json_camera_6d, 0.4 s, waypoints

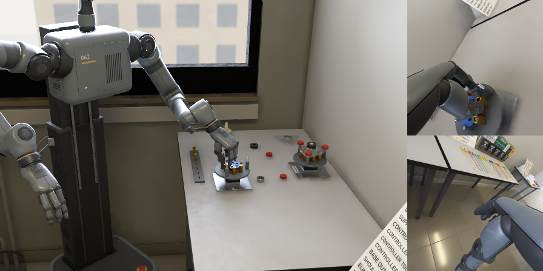R -440 210 1316, -1 92 40, 71 29 -64, 96, tips 17 -13 122, 29 106 123, 6 107 125, -18 107 121. L 87 106 1724, 7 90 43, -84 -18 51, 2, tips 17 -32 124, 24 -57 125, 6 -44 69, -13 -41 61. Base. Camera 883, 1 -92 -40
{"right": {"position": [-0.440, 0.210, 1.316], "rotation": [0.707, -0.274, 0.652, 0.707, 0.292, -0.644], "gripper": 0.096, "thumb": [0.017, -0.013, 0.122], "index": [0.029, 0.106, 0.123], "middle": [0.006, 0.107, 0.125], "ring": [-0.018, 0.107, 0.121]}, "left": {"position": [0.087, 0.106, 1.724], "rotation": [-0.533, 0.399, -0.746, -0.843, -0.175, 0.508], "gripper": 0.002, "thumb": [0.017, -0.032, 0.124], "index": [0.024, -0.057, 0.125], "middle": [0.006, -0.044, 0.069], "ring": [-0.013, -0.041, 0.061]}, "base": [0.000, 0.000, 0.000]}

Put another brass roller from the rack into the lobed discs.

{"right": {"position": [-0.440, 0.211, 1.316], "rotation": [0.707, -0.274, 0.652, 0.707, 0.292, -0.644], "gripper": 0.096, "thumb": [0.017, -0.013, 0.122], "index": [0.029, 0.106, 0.124], "middle": [0.006, 0.107, 0.125], "ring": [-0.018, 0.107, 0.121]}, "left": {"position": [0.087, 0.113, 1.727], "rotation": [-0.533, 0.399, -0.747, -0.843, -0.175, 0.508], "gripper": 0.000, "thumb": [0.018, -0.036, 0.123], "index": [0.024, -0.054, 0.124], "middle": [0.006, -0.044, 0.070], "ring": [-0.013, -0.041, 0.061]}, "base": [0.000, 0.000, 0.000]}
